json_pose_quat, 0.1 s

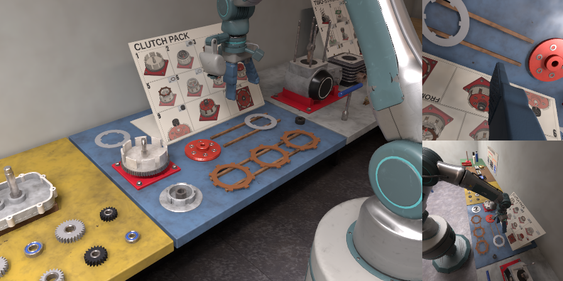R 586 -176 126, 0 0 -100, 0 100 0, 90. Base. Camera -58 589 584, 59 -62 -52, -72 -69 1
{"arm": {"position": [0.586, -0.176, 0.126], "rotation": [0.001, 0.000, -1.000, -0.001], "gripper": 0.090}, "base": [0.000, 0.000, 0.000]}

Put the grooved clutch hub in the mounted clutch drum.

{"arm": {"position": [0.586, -0.176, 0.105]}}
